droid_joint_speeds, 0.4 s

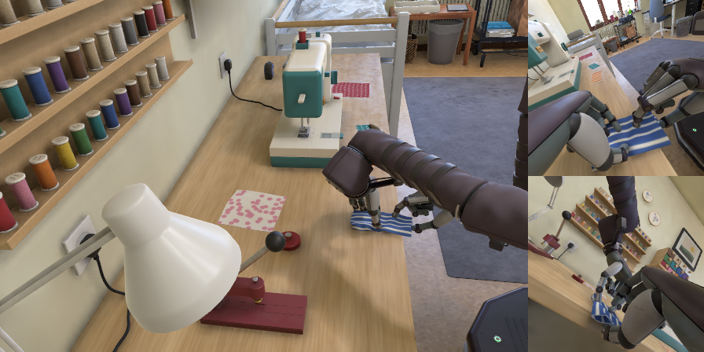R joints -44 73 -3 115 50 -96 -12, 550 32 16, 79 -10 -60, 60 -7 80, 16, tips 15 19 139, 15 65 140, 6 35 80, -9 33 70, -22 32 63. L joints 30 81 73 80 -54 71 -43, 608 29 16, -28 -2 -96, 0 100 -2, 10, tips 15 -23 139, 15 -61 141, 7 -35 80, -9 -32 70, -22 -32 63. Torso joints 462. Camera 677 841 674, 20 -81 -55, -98 -19 -8

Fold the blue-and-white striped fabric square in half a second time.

[-0.01, -0.05, 0.00, 0.03, 0.00, 0.01, -0.01, 0.91, 0.000, 0.009, -0.001, 0.000, -0.007, 0.000, 0.000, 0.000, 0.000, 0.000, 0.000, 0.000, 0.000, 0.000, 0.000, 0.00, 0.00, 0.00, 0.00, 0.00, 0.00, 0.00, 0.90, 0.000, 0.000, 0.000, 0.000, 0.000, 0.000, 0.000, 0.000, 0.000, 0.000, 0.000, 0.000, 0.000, 0.000, 0.000, 0.000]
